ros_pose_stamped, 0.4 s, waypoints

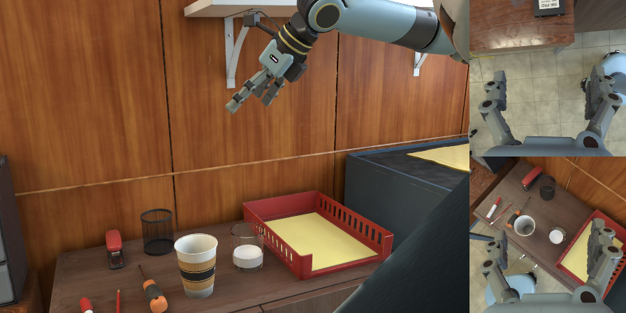R 458 -413 393, 66 -11 -74, -10 -99 5, 104. L 579 280 247, 30 -32 -90, -78 -62 -4, 104. Camera 155 296 489, 41 -88 -25, -91 -42 -3
right_pose: {position: {x: 0.4584, y: -0.4126, z: 0.3925}, orientation: {x: 0.932, y: -0.039, z: 0.357, w: 0.043}}
right_gripper: {position: 0.1040}
left_pose: {position: {x: 0.5790, y: 0.2803, z: 0.2471}, orientation: {x: 0.875, y: -0.429, z: 0.208, w: 0.081}}
left_gripper: {position: 0.1040}

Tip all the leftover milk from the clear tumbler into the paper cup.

right_pose: {position: {x: 0.4872, y: -0.4398, z: 0.3425}, orientation: {x: 0.881, y: -0.177, z: 0.431, w: 0.083}}
left_pose: {position: {x: 0.5790, y: 0.2803, z: 0.2469}, orientation: {x: 0.875, y: -0.429, z: 0.208, w: 0.081}}
